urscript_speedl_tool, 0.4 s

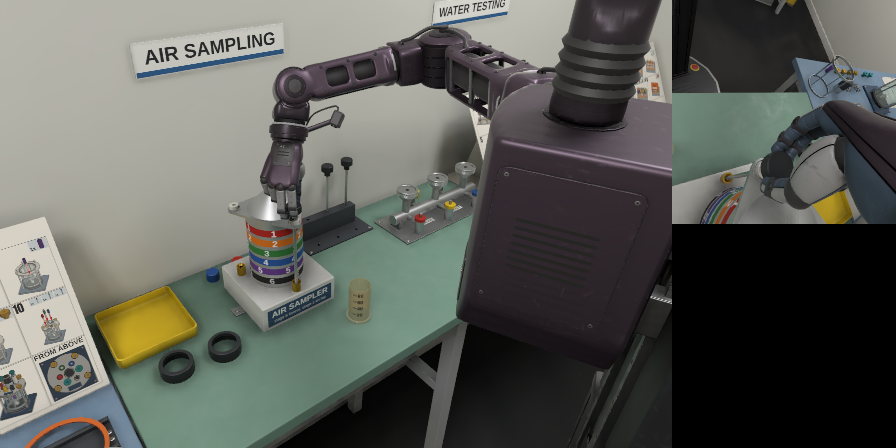R -69 458 764, 4 98 17, -21 18 -96, 22, tips 13 22 104, 20 56 105, 5 56 105, -8 34 50, -18 34 45. Base. Camera 1487, 1 54 84, 100 -1 0

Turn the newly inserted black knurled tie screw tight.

speedl(in_tool([-0.004, -0.003, 0.001, 0.02, 0.39, 2.07]), a=5)
rq_move(230)
set_thumb([-0.002, -0.025, 0.010])
set_index([-0.001, 0.010, 0.003])
set_middle([0.001, 0.013, 0.005])
set_ring([0.000, 0.002, -0.003])
set_little([-0.001, 0.003, -0.006])
set_base([0.000, 0.000, 0.000])
